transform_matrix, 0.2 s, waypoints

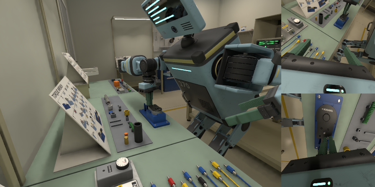R 344 -49 87, 0 -2 -100, 93 38 0, 7. L 274 405 195, 34 -75 -58, -91 -41 -1, 110. Base. Camera 631 651 368, -31 -91 -28, -94 34 -6
right matrix: -0.379 0.926 0.003 0.344 0.925 0.379 -0.015 -0.049 -0.015 -0.003 -1.000 0.087; gripper: 0.007
left matrix: 0.231 -0.913 0.337 0.274 -0.527 -0.409 -0.745 0.405 0.818 -0.005 -0.575 0.195; gripper: 0.110
base: 0.000 0.000 0.000

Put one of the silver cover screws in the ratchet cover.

right matrix: -0.083 0.997 0.002 0.343 0.997 0.083 -0.008 -0.049 -0.008 0.002 -1.000 0.085; gripper: 0.000
left matrix: 0.232 -0.913 0.336 0.274 -0.527 -0.408 -0.746 0.406 0.818 -0.004 -0.575 0.195
